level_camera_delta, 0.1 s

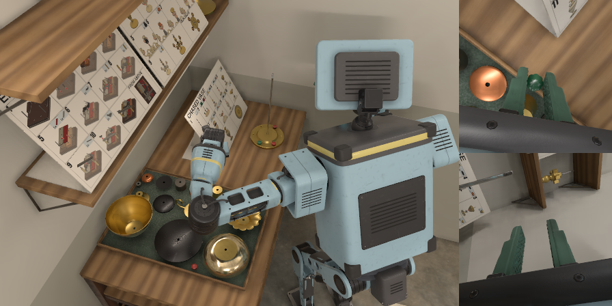R 355 933 1246, -87 -34 37, 31 -94 -13, 29. L -75 1144 998, -4 95 30, 99 0 16, 20. Base. Camera 1274, -1 74 67, 100 1 0

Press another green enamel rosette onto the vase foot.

R500499501500500500500 L535502532500494500480 B500500500
